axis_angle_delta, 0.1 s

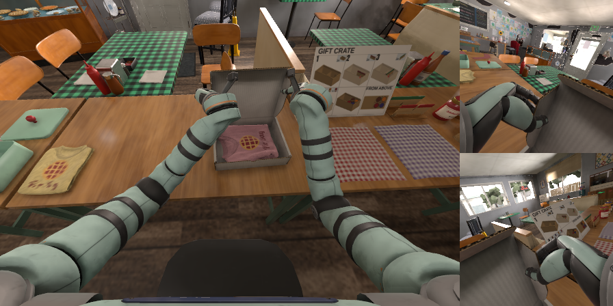R 642 -200 221, 74 44 -52, 51 -86 -1, 10, tips 13 29 104, 16 53 107, 4 50 105. L 613 59 222, 82 -27 -51, -31 -95 1, 12, tips 13 -27 104, 21 -54 107, 3 -50 105. Base. Head 0 47. Camera 145 -1 542, 57 0 -82, 0 -100 0

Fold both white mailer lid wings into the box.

right position: 0.2 -0.6 0.0; rotation: 0.01 0.01 1.00 5.5; gripper: 3.9; thumb: 0.0 -1.7 0.1; index: 0.1 1.7 -0.3; middle: 0.0 1.6 -0.1
left position: 0.0 0.6 0.0; rotation: 0.01 0.01 -1.00 5.5; gripper: 4.1; thumb: 0.0 1.6 0.1; index: -0.2 -1.6 -0.3; middle: 0.0 -1.9 -0.1
